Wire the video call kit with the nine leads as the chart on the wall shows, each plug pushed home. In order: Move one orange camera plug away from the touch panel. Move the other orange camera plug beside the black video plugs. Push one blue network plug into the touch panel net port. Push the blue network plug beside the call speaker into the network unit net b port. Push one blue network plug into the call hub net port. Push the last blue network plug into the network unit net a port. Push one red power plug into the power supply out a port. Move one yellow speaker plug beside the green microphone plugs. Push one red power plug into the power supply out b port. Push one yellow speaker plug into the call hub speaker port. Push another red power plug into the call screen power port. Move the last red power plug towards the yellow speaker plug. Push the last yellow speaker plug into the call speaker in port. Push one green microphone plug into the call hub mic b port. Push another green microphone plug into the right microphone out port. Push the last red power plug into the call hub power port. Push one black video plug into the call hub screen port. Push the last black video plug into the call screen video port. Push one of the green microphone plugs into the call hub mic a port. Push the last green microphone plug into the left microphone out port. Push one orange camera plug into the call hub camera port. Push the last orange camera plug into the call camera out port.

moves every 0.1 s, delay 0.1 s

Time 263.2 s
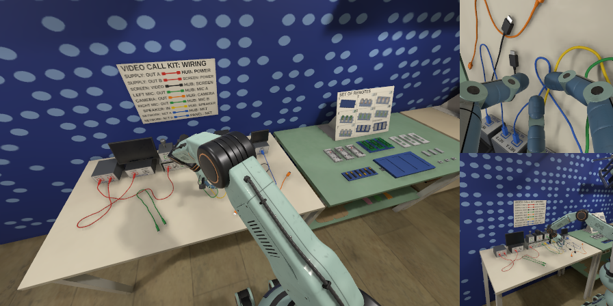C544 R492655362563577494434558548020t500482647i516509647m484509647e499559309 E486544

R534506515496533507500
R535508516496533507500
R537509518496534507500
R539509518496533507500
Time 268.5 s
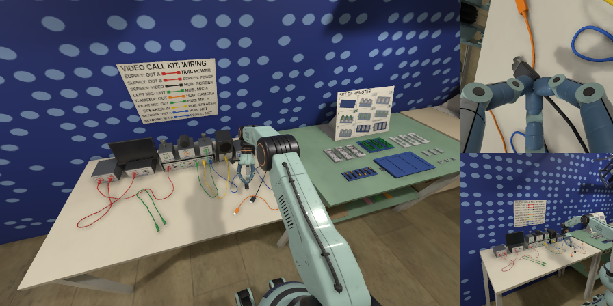C544 R522663367499576436500564577002t500488646i507501642m493501642e536573332 E486544

R462494462501531501500
R460495470502533500500
R460496476502534498500
R461496482502534497500
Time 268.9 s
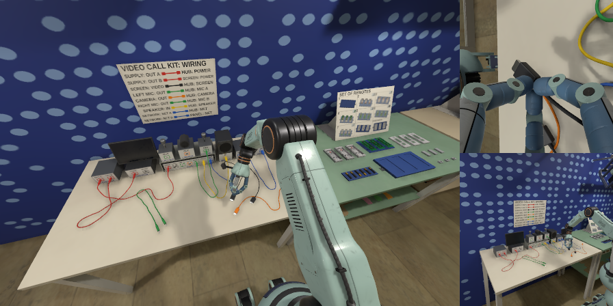C544 R505661350471577443532564570002t500488646i507501642m493501642e536554324 E486544

R460496485503534497500
R459497489503534496500
R458498492502534495500
R458499495502534496500
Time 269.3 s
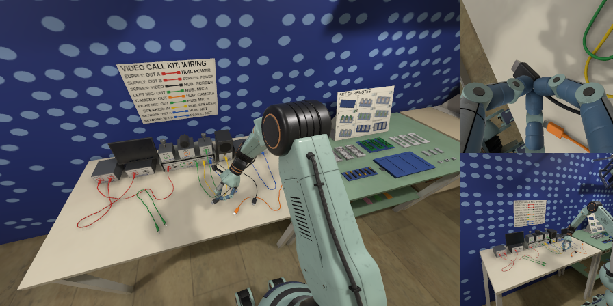C544 R487660344452581466566559547002t500488646i507501642m493501642e532541314 E486544

R458499498502534496500
R458500501502534496500
R457500503503534496500
R457500506503533497500
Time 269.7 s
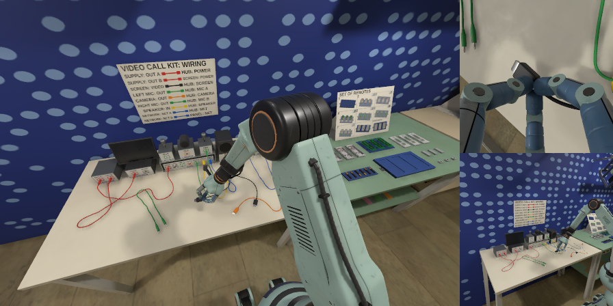C544 R468660344448585494585553509002t500488646i507501642m493501642e524534305 E486544

R457501510503533497500
R462502512503530498500
R465502515504525499500
R462504523510519497500
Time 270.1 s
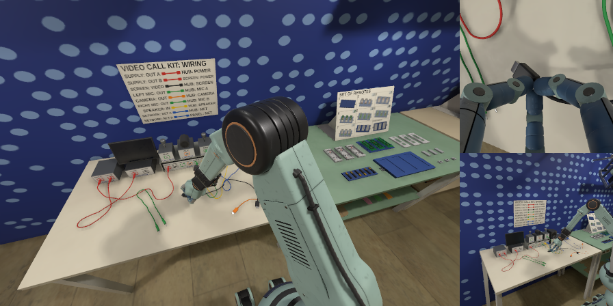C544 R451661348455587521582549470001t500488646i507501642m493501642e513535299 E486544

R457505531515517496500
R462505533511522500500
R470504533507529505500
R475504534505532509500
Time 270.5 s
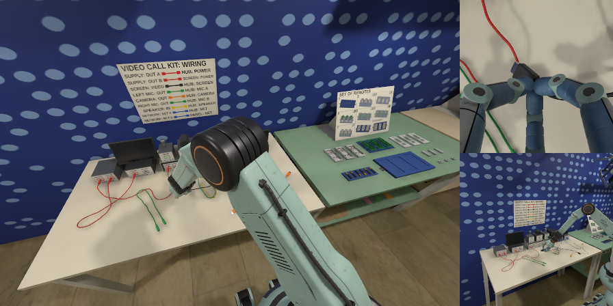C544 R436663360468583545572552454001t500488646i507501642m493502642e500544298 E486544

R476505536505532511500
R479508539504530511500
R481510540504526511500
R487511536504517508500
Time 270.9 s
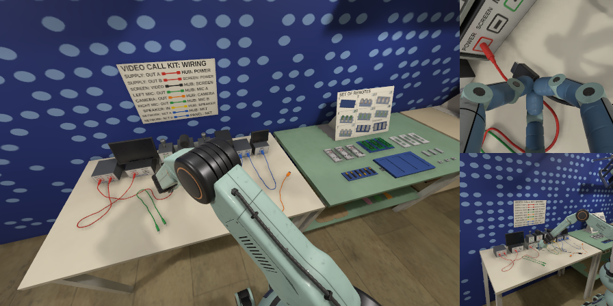C544 R427666375482577561536563431001t500488646i507501642m493502642e490558300 E486544

R492510529504507505500
R496505517
hold
hold
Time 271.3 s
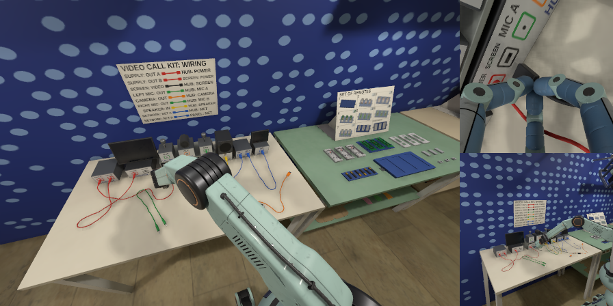C544 R423670387486573566520568429001t500488646i507501642m493502642e487571303 E486544

hold
hold
hold
hold
R499501501
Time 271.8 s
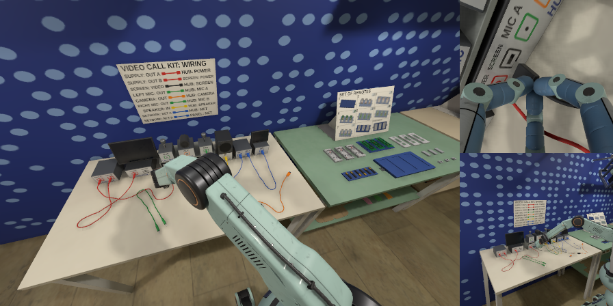C544 R423670388485573567520568430001t500488646i507501642m493502642e486571304 E486544

hold
hold
hold
R500498502498506499500
